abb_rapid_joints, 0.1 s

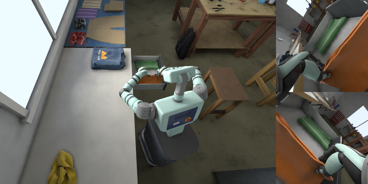R joints 78 50 -70 106 70 -102 123, 579 -138 750, -2 0 -100, 96 -28 -2, 4, tips 5 22 104, 18 37 104, 3 40 106. L joints 71 31 -50 87 58 -93 69, 637 63 750, 2 16 -99, -96 28 2, 1, tips 18 -24 105, 18 -40 105, 3 -37 105. Torso joints 132. Base. Camera -230 469 1932, 48 -23 -85, -34 -94 6
T_ROB_R: MoveAbsJ [78.3,50.2,-69.8,106.1,70.2,-102.2,123.4], vmax, fine, tool0;
T_ROB_R: g_MoveTo 4.0;
T_ROB_R: Set_thumb [5.2,21.6,104.2];
T_ROB_R: Set_index [17.5,36.7,103.5];
T_ROB_R: Set_middle [3.0,39.9,106.1];
T_ROB_L: MoveAbsJ [71.2,31.0,-50.2,86.6,57.9,-93.2,69.2], vmax, fine, tool0;
T_ROB_L: g_MoveTo 1.4;
T_ROB_L: Set_thumb [18.1,-24.4,105.0];
T_ROB_L: Set_index [18.1,-39.6,104.7];
T_ROB_L: Set_middle [3.2,-37.1,105.0];
Set_torso [132.4];
Set_base [0.0,0.0,0.0];

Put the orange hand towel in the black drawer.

T_ROB_R: MoveAbsJ [76.6,49.2,-70.4,102.8,63.6,-98.2,121.3], vmax, fine, tool0;
T_ROB_R: g_MoveTo 0.0;
T_ROB_R: Set_thumb [17.6,61.7,85.1];
T_ROB_R: Set_index [14.3,16.4,90.4];
T_ROB_R: Set_middle [5.2,25.7,97.3];
T_ROB_L: MoveAbsJ [71.2,29.2,-51.5,81.7,52.2,-86.1,66.0], vmax, fine, tool0;
T_ROB_L: g_MoveTo 0.0;
T_ROB_L: Set_thumb [17.4,-62.9,85.8];
T_ROB_L: Set_index [13.5,-15.9,90.0];
T_ROB_L: Set_middle [5.0,-26.4,97.8];
